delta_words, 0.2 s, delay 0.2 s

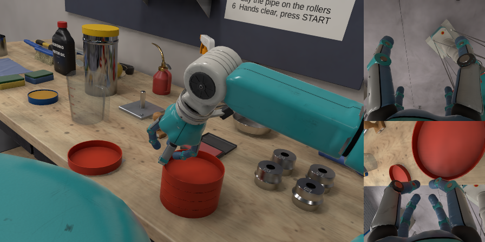R 4 306 517, -26 87 43, -27 36 -89, 27, tips 0 -20 123, 20 0 123, 0 20 123, -20 0 123. L -327 196 334, 0 100 0, 100 0 9, 126, tips 0 73 123, 73 0 123, 0 -73 123, -73 0 123. Camera 1348, 5 42 90, 99 -11 0

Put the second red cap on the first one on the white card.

R right 7 down 2 near 3 tipaway 0 open 1i500500500m500500500r500500500 L right 0 tipaway 0
